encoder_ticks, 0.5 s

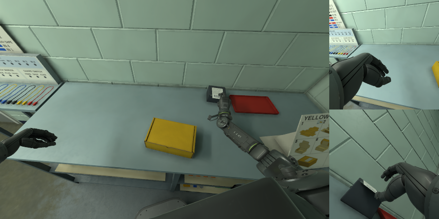R joints 11 43 -23 66 -88 -39 140, 588 -517 905, 78 -39 -49, 43 -23 87, 39, tips 12 13 104, 20 66 106, 5 65 105, -8 34 55, -18 33 50. L joints 62 99 -78 127 81 -27 53, 431 312 1058, 9 -56 -82, -99 -17 0, 9, tips 13 -29 105, 17 -50 105, 4 -50 105, -11 -50 102, -23 -52 92. Torso joints 797. Base. Head -15 49. Camera 127 -21 1464, 63 -17 -75, -27 -96 0
2172,2540,1782,2801,1048,1600,3640,39,12,13,104,20,66,106,5,65,105,-8,34,55,-18,33,50,2757,3172,1166,3494,2970,1745,2654,9,13,-29,105,17,-50,105,4,-50,105,-11,-50,102,-23,-52,92,797,0,0,2048,1872,2605

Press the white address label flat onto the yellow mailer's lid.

2225,2522,1749,2717,1003,1608,3699,33,13,19,104,20,62,105,5,62,104,-9,34,55,-17,33,49,2757,3172,1166,3493,2970,1745,2654,9,13,-28,105,17,-50,105,4,-50,106,-11,-51,102,-23,-52,92,797,0,0,2048,1874,2605
